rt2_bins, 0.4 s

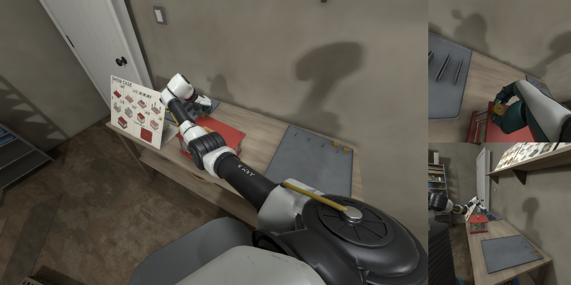R 651 -264 159, 0 0 -100, 14 -99 0, 18, tips 17 31 124, 25 62 125, 6 65 125, -10 43 56, -22 42 51. Base. Camera 79 -38 637, 58 -30 -76, -45 -89 1

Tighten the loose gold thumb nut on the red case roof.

0 127 127 128 128 127 187 196 124 101 139 131 144 133 129 143 134 128 128 128 128 128 128 128 128 128
